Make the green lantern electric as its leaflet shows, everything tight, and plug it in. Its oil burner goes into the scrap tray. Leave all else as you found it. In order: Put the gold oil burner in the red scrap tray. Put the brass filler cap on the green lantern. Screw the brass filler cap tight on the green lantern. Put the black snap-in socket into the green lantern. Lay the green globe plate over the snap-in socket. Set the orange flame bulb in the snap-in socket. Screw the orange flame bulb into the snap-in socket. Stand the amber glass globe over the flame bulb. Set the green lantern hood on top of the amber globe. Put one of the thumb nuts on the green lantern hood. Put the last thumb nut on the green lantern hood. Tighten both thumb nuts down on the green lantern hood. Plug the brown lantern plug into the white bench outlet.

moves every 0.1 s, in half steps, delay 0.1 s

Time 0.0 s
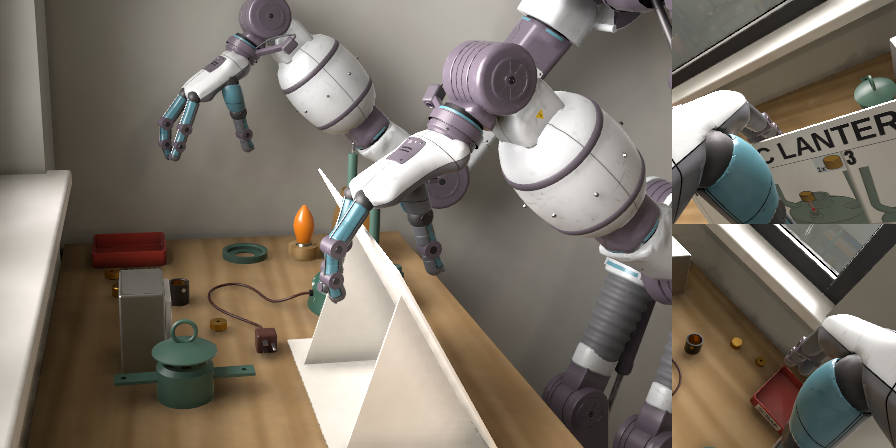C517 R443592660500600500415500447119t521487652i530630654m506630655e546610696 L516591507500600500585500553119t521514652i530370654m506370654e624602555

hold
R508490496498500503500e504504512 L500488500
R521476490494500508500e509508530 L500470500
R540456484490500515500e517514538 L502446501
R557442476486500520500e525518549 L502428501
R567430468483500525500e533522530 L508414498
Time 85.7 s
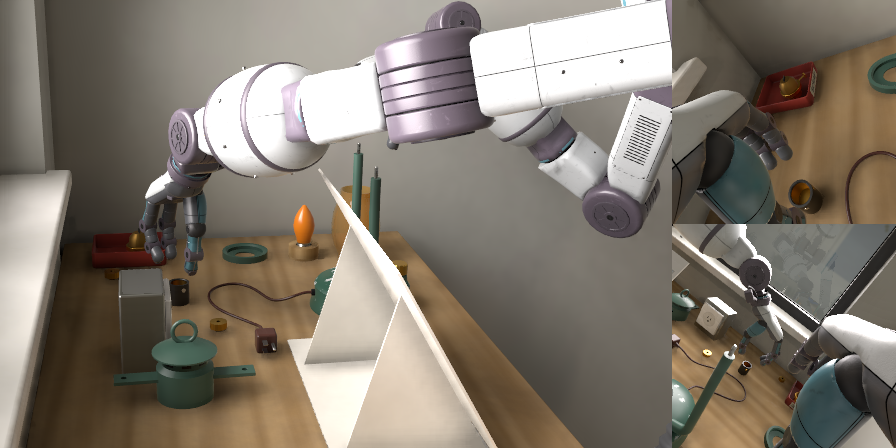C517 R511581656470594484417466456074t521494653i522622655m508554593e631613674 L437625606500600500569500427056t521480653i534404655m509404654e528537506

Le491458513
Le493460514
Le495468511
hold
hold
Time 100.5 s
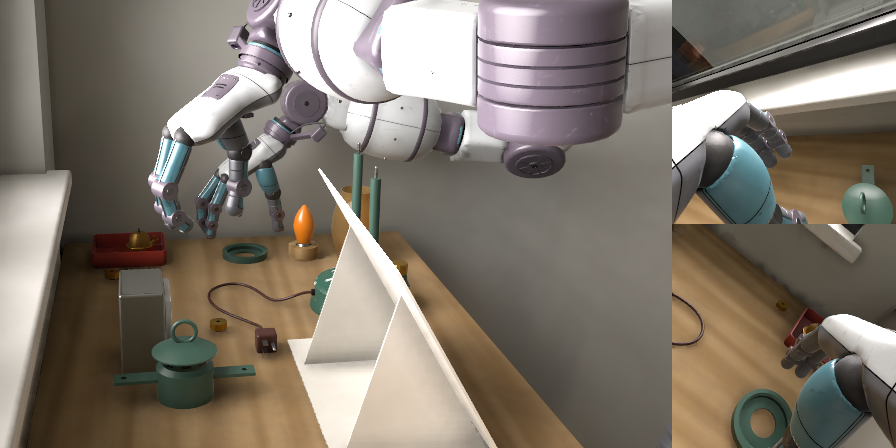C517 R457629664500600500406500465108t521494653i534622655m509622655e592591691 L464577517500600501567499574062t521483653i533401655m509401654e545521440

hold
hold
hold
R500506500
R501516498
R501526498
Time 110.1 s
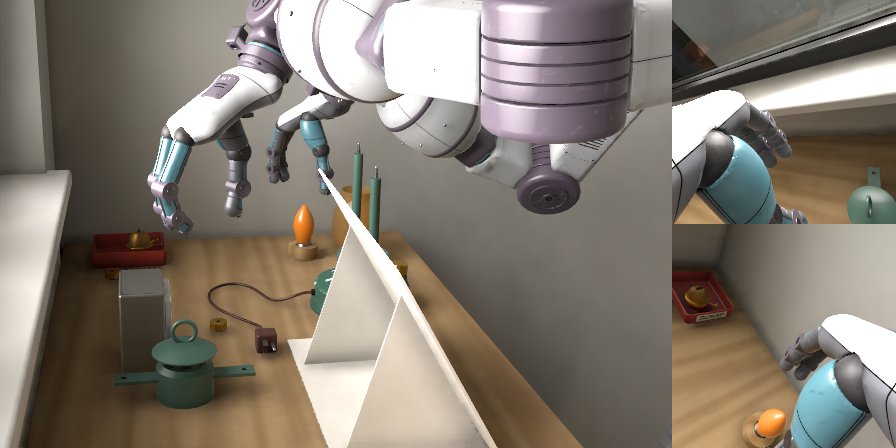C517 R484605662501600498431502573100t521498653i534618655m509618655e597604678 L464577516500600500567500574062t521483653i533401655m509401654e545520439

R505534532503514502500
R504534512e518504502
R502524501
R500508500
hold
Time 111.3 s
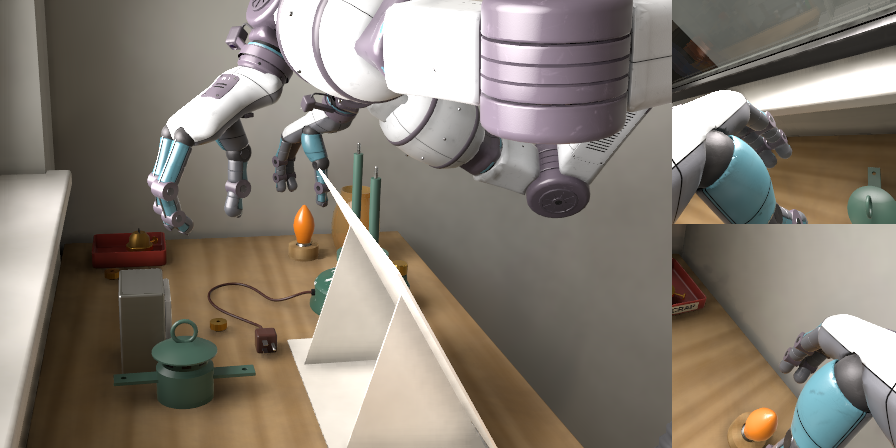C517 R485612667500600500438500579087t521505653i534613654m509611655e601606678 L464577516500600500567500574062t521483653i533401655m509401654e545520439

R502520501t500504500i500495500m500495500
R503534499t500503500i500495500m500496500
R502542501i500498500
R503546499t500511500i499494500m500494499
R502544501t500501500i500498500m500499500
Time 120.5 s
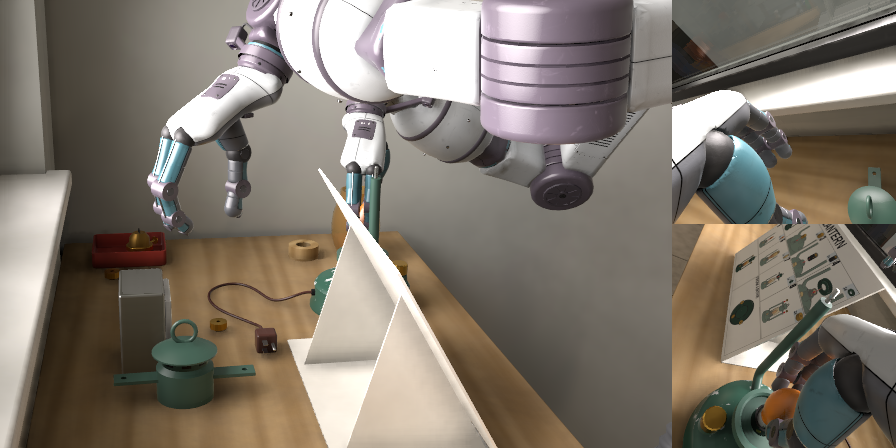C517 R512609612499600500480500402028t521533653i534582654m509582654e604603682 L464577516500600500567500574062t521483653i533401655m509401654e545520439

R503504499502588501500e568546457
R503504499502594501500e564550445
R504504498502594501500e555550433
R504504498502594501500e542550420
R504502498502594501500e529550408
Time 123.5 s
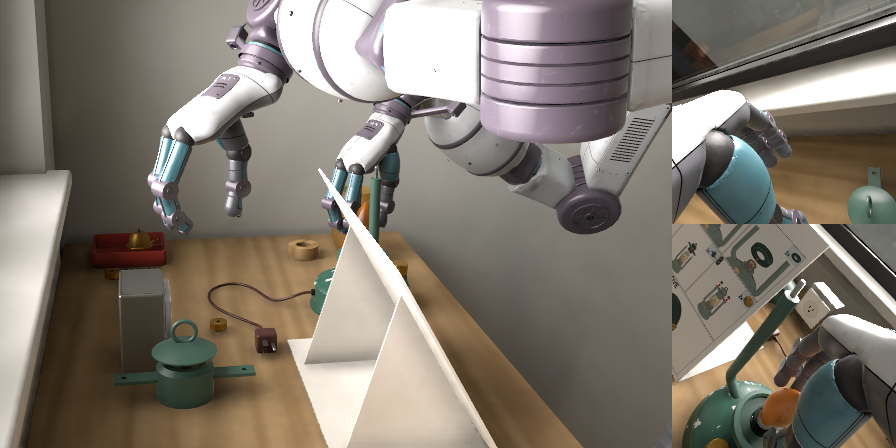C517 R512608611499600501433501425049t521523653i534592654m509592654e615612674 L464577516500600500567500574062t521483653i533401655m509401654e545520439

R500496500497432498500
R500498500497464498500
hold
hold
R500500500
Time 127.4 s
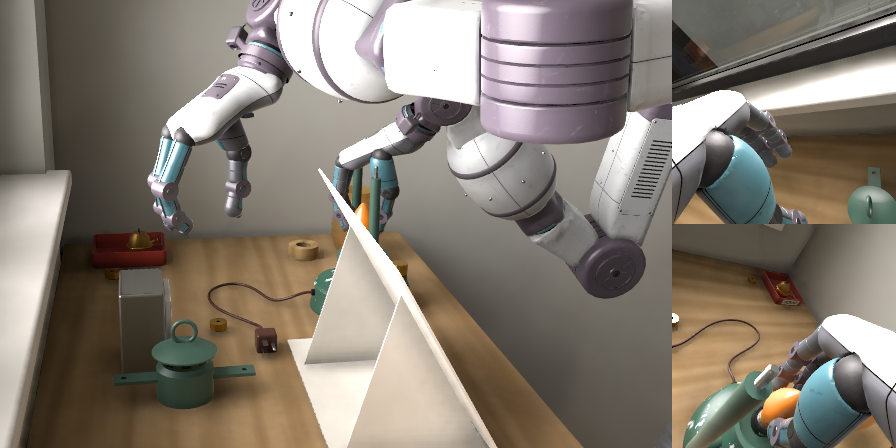C517 R512608611500600500416500554028t520534653i534583655m508582654e614627634 L464577516500600500567500574062t521483653i533401655m509401654e545520439

R500502500500432500500
R502502501500416500500t500500499i500501500m500501500
R502502501498414499500i500501500m500501500
R500500500498416499500t500496500i500504500m500505500
R500500500497416501500t501491500i499508499m501510500
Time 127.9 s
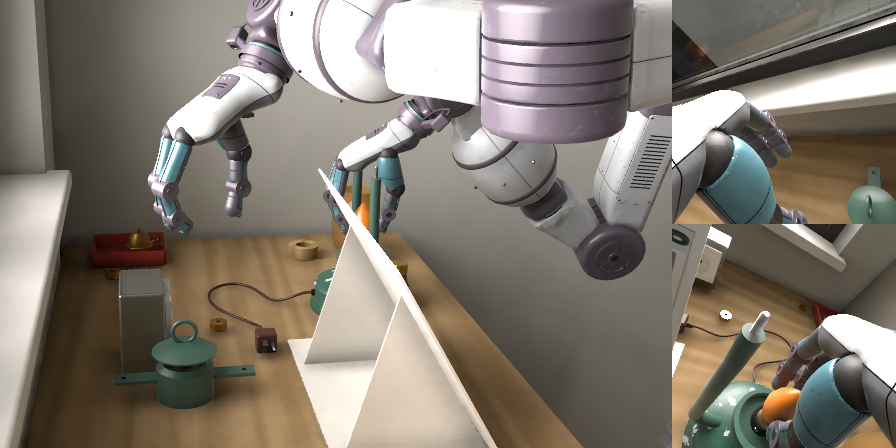C517 R512609611500600501400500505033t520532653i535585655m508584654e618623650 L464577516500600500567500574062t521483653i533401655m509401654e545520439

R500500500497416501500i499508499m501510500
R499498502496414499500t501495500i499504499m501504500
R498498503496414499500i500501500
R499498502496414499500i500499500e459452567
R499498502498414499500e450456553
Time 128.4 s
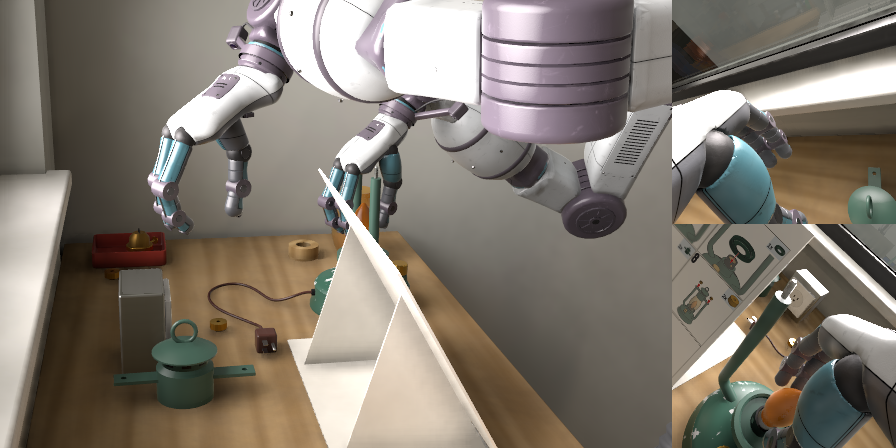C517 R512608611500600501423501437050t521523653i533593654m509593654e615612674 L464577516500600500567500574062t521483653i533401655m509401654e545520439

R498498499498418499500e444460539
R499496502497446498500
R499500502497478498500
R500500500
hold
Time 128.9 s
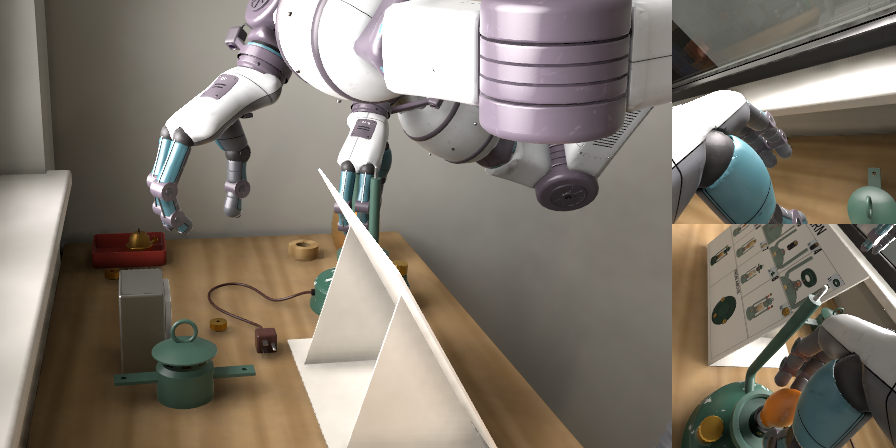C517 R512608611500600500466500406049t521523653i534592654m509593654e606604682 L463577516500600500567500574062t521483653i533401655m509401654e545520439

hold
hold
Rt500501500m500499500
Rt500504500i500496500m500496500
Rt500508500i500492500m500492500
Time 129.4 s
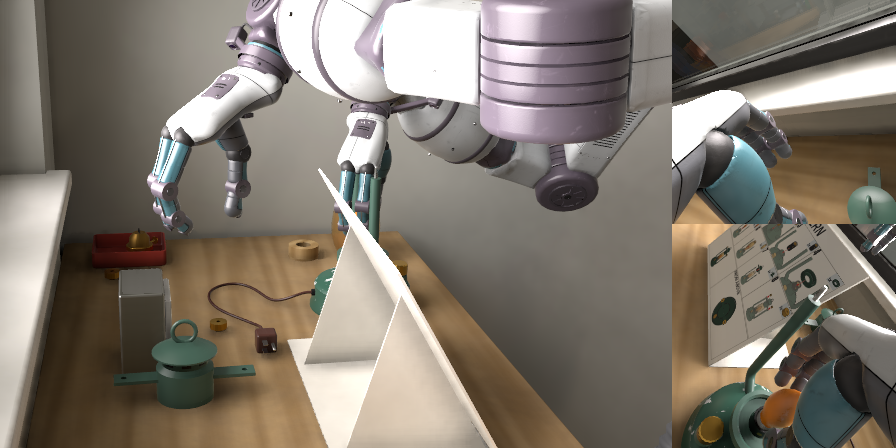C517 R512608611500600500466500406049t521523653i534592654m509592654e606604682 L464577516500600500567500574062t521483653i533401655m509401654e545520439

Rt500510500i500490500m500490500
Rt500510500i500490500m500490500
Rt501500500i500501500m500501500
Rt501510498i499498499m500497498
Rt502521494i499493497m500492496
R500500500500506500500t502525493i499489497m499489496
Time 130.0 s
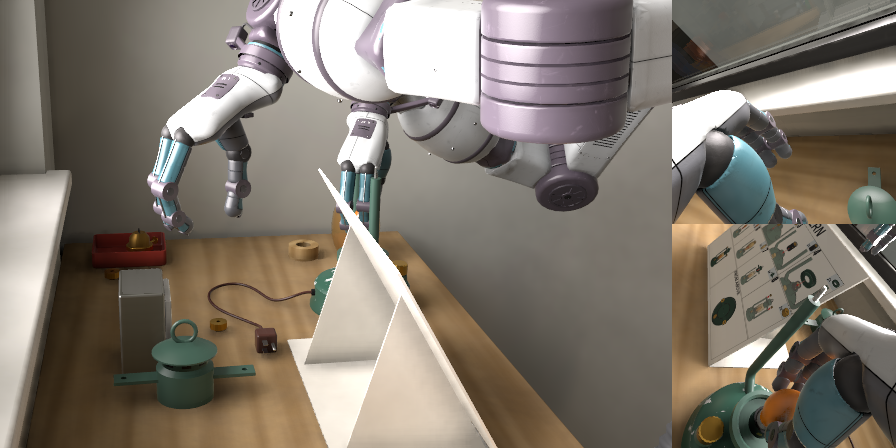C517 R512608611500600500466500406032t521531653i533583654m509584654e606604682 L464577516500600500567500574062t521483653i533401655m509401654e545520439

R500500500500534500500
R501500498500564500500t503525493i498488497m499487496e547532474
R501502498500580500500i498487497e555544455
R499502497502584501500e549548442
R499502497502586501500e542546432
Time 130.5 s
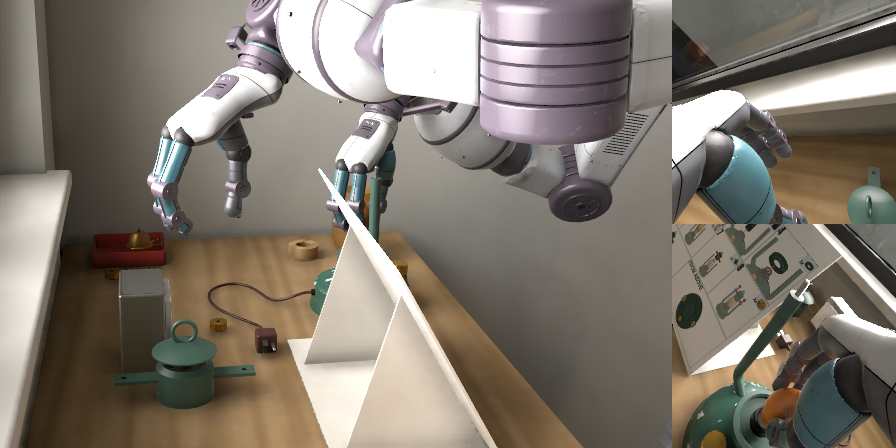C517 R512608611501600500435500424029t521533653i533582654m508583654e613609678 L464577516500600500567500574062t521483653i533401655m509401654e545521439

R499502497502586501500e533548423
R500504500502586501500e520548417
R500504500502584501500e508544411
R498504499502584501500
R499504497502584501500
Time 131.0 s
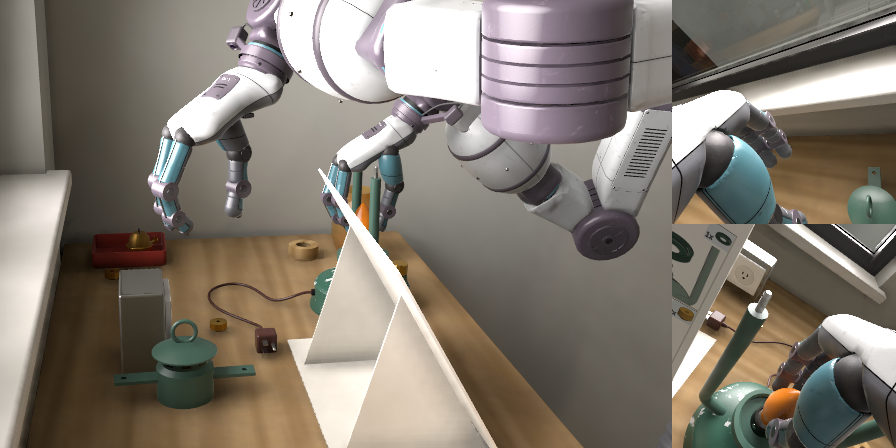C517 R512608611501600499401500489029t521533653i533582654m508583654e619620658 L464577516500600500567500574062t521483653i533401655m509401654e545520439

R499504497503586499500
R499504497503582499500
R499504497503554499500
Rt502526492
hold
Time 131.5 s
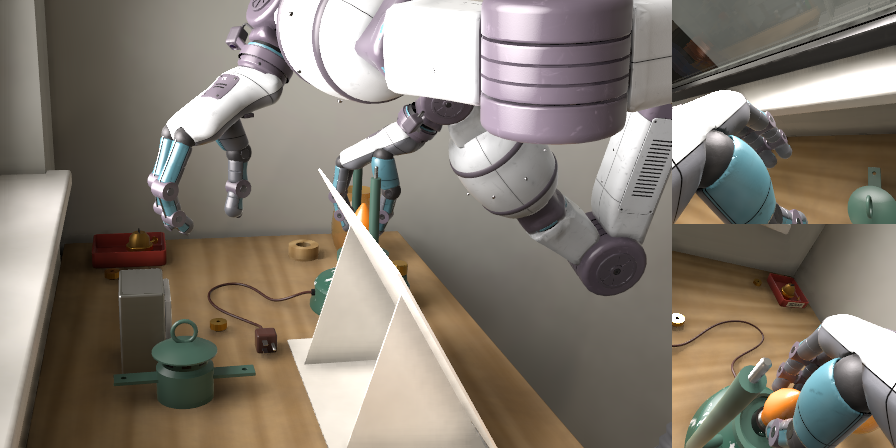C517 R512608611499600499415500553028t521533653i533581654m508582654e615627635 L464577516500600500567500574062t521483653i533401655m509401654e545520439

hold
R498504499501500498500t501513497i499494499m500494499
R498504499501496498500t499500500i500499500m500499500
R498504499501466498500t500499500i500501500m500501500
R500504500501432498500
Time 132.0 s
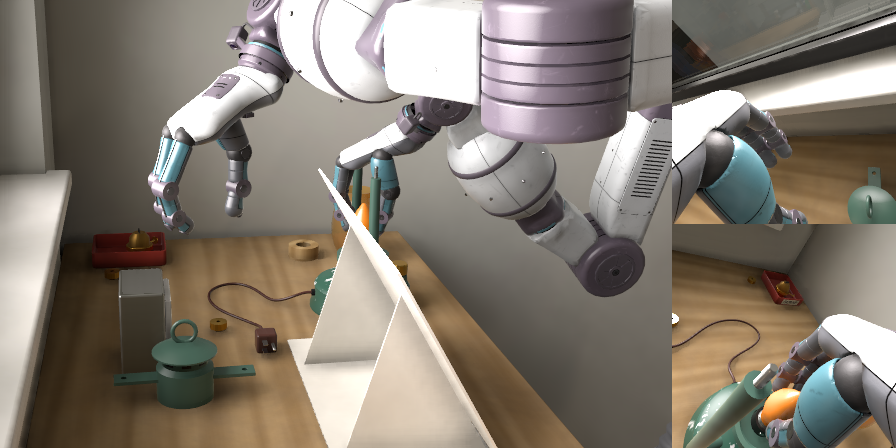C517 R512608611499600500416500554030t521532653i533582654m508583654e614627635 L464577516500600500567500574062t521483653i533401655m509401654e545520439

R501502503500414500500t501500500i500501500m500501500e528474604
R501502503497414501500i500501500m500501500e524466606
R500500500497416501500t499496500i500505500m500505500e516462601
R500500500497416501500t499492500i500510500m501510500e506458594
R500500500498414499500t499492499m501507500e496454591
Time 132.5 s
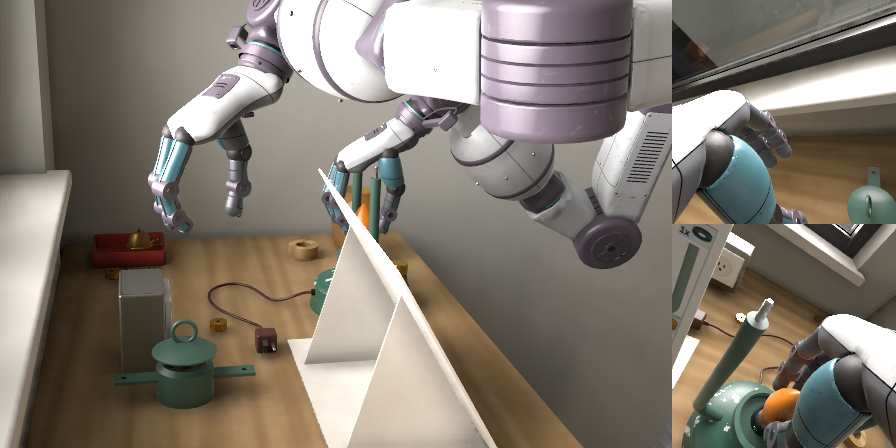C517 R512609611500600501400500491036t522529653i533585654m508586654e619620658 L464576516500600500567500574062t521483653i533401655m509401654e545520439

R499500502497414498500t500496500i500504500e483450585
R498496503496414499500t501500500e470448579
R498498503496414499500e461450568
R499500502497412498500t500501500e450454556
R498498499498418499500e443456541
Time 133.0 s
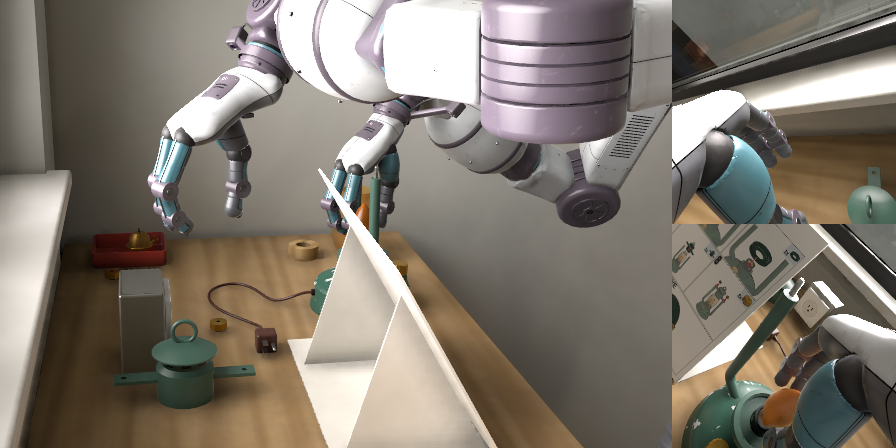C517 R512609611500600501433501426049t521523653i533593654m509593654e614608678 L464577516500600500567500574062t521483653i533401655m509401654e545521439

R500500500498448499500
R500500500498478499500
hold
hold
R500500500498500499500
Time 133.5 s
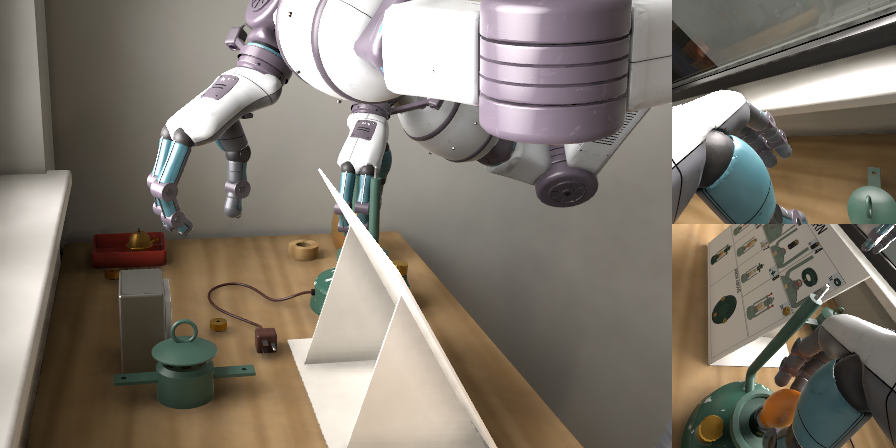C517 R512609611500600501466500406049t521523653i533593654m509593654e606602684 L464577516500600500567500574062t521483653i533401655m509401654e545520439

hold
hold
Rt500503500i500497500m500497500
Rt500507500i500494500m500494500
Rt500509500i500491500m500491500
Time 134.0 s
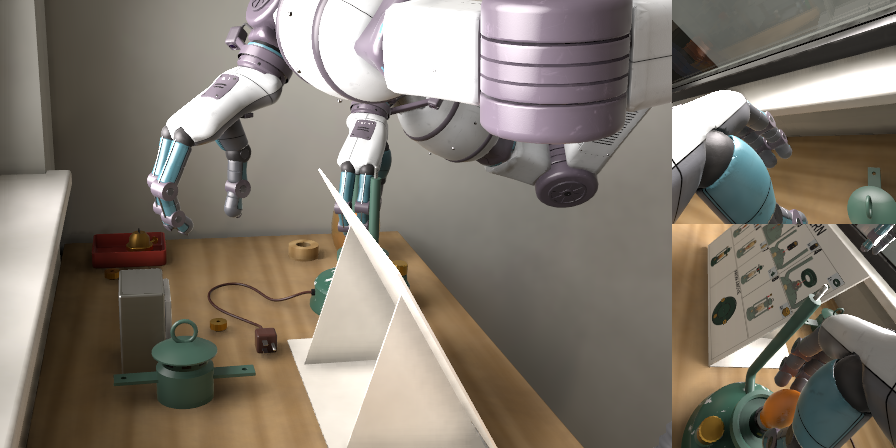C517 R512609611500600500466500406048t521524653i533592654m509592654e606602684 L464577516500600500567500574062t521483653i533401655m509401654e545520439

Rt500511500i500490500m500490500
Rt500501500i500501500m500501500
R500500500t501509498i500499499m500499499
Rt502519495i499494498m499494497
Rt502525492i499490497m499490496
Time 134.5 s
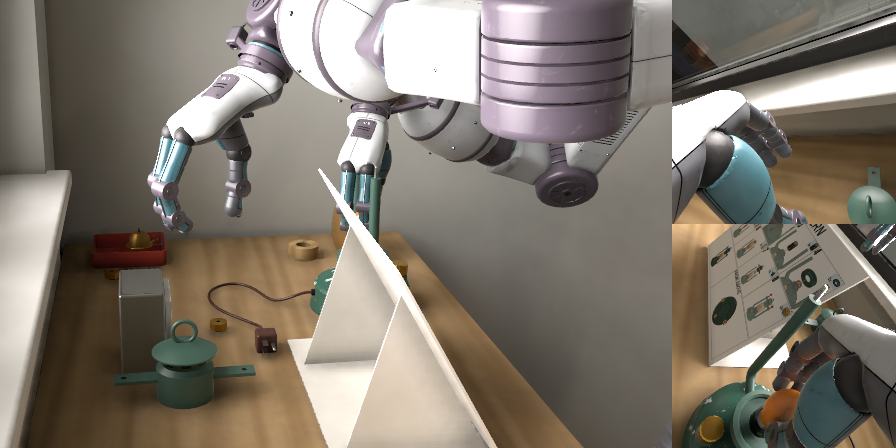C517 R512608611500600500466500406034t521531653i534585654m509585654e606602684 L464577516500600500567500574062t521483653i533401655m509401654e545520439

R498500499500518500500t502523493
R498502499500550500500t502525493i499488497m500487496e537524481
R499502497500574500500e554540464
R499502497502584501500e554548449
R498502499502586501500e547550438
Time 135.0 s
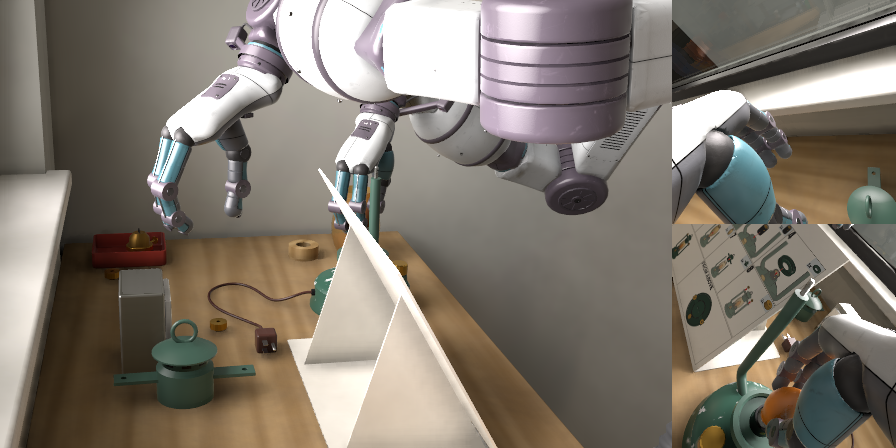C517 R512609611501600500441500419029t521533652i534583654m509584653e611606681 L464577516500600500567500574062t521483653i533401655m509401654e545520439

R498504499501588503500e538550427
R499504497501586503500e528550420
R499504497502584501500e514548412
R498504499502584501500
R498504499502584501500
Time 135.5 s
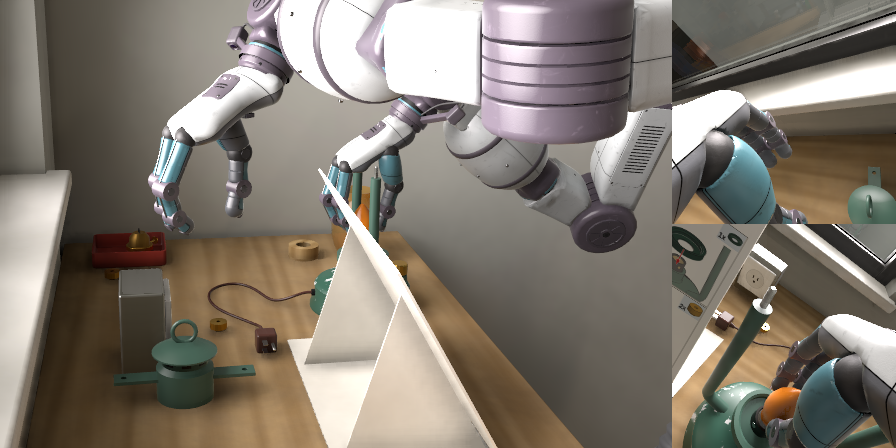C517 R512609611501600499402500481029t521533653i534582654m509584654e619618662 L464577516500600500567500574062t521483653i533401655m509401654e545520439

R498504499502586501500
R498504499503588499500
R498504499503570499500
R498504499503538499500
hold
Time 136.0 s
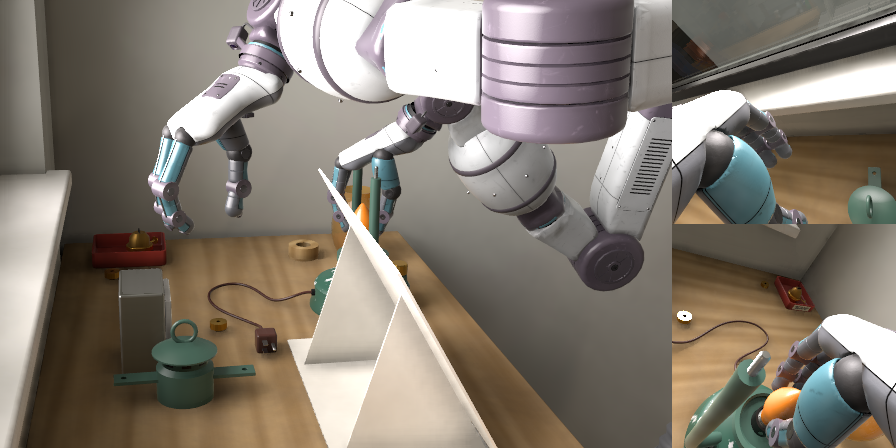C517 R512609611500600499413500550029t521533653i534582654m509584654e615626638 L464577516500600500567500574062t521483653i533401655m509401654e545520439

R500504500
hold
Rt502519495i498492498m500491497
Rt501507498i499497499m500497499
R500504500500496500500t500499500i500501500m500501500
R500504500500466500500
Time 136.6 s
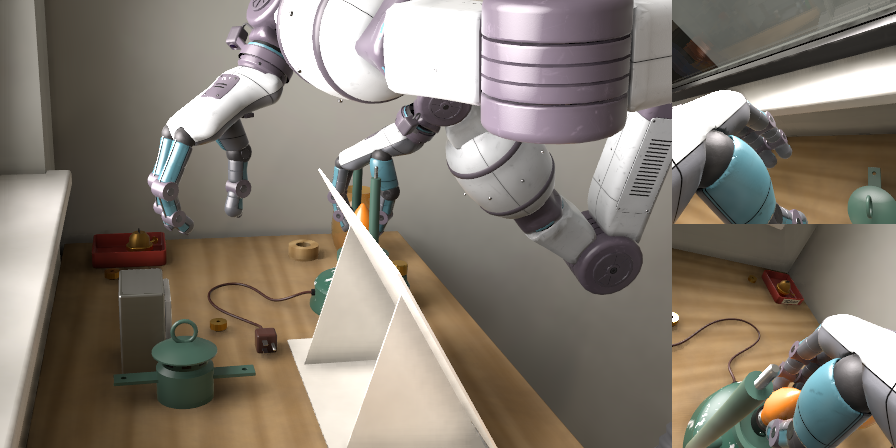C517 R512609611500600500416500554030t521533653i534582654m509584654e613627637 L464577516500600500567500574062t521483653i533401655m509401654e545520439

R500504500500434500500i500501500m500501500e529482582
R499502502500416500500t500499500i500501500
R501500503497414501500t500498500i500503500m500503500
R501500503497416501500t500493500i500507500m500507500
R500500500497416501500t500492500i500507500m500507500
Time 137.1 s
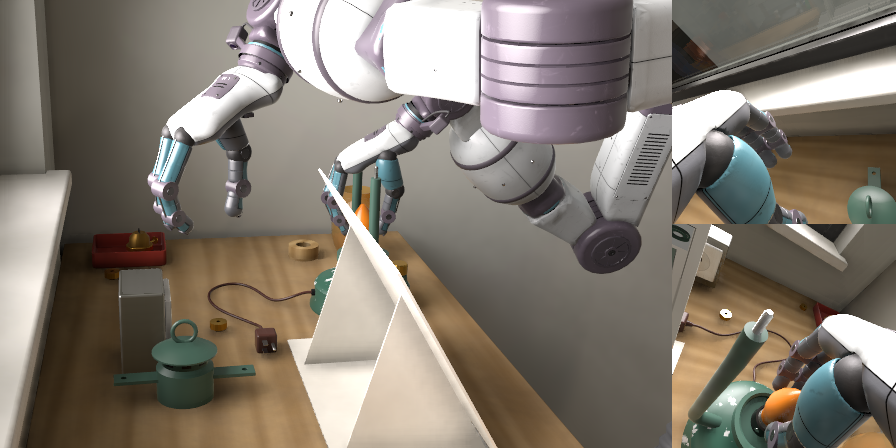C517 R512609611500600502400500505036t521530653i534585654m509586654e618622655 L464577516500600500567500574062t521483653i533401655m509401654e545520439

R500498500496416499500t500494500m500504500
R499498502496414499500t500498501i500502501m500501501e484450584
R499498502496414499500e474450574
R499498502496414499500t500501500e461450565
R499498502498414499500e448450554
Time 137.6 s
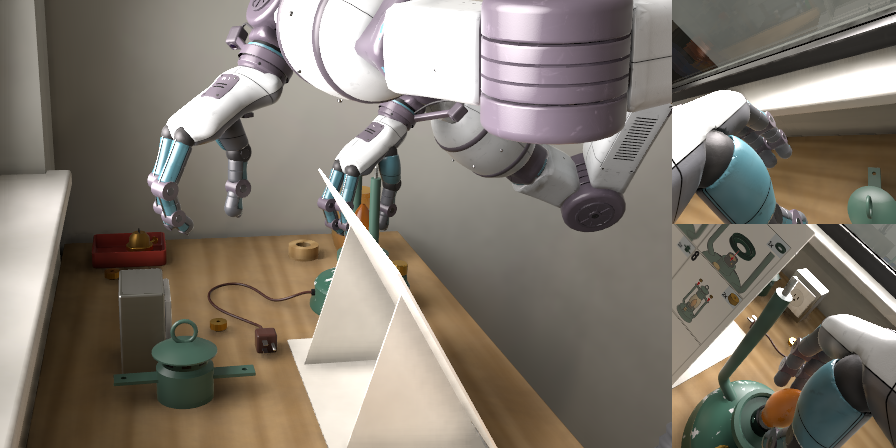C517 R512609611500600501423501436050t521523654i534592655m509593655e616610677 L464577516500600500567500574062t521483653i533401655m509401654e545520439

R499500502498420499500e444456539
R497498501497448498500
R499500502497478498500
hold
hold
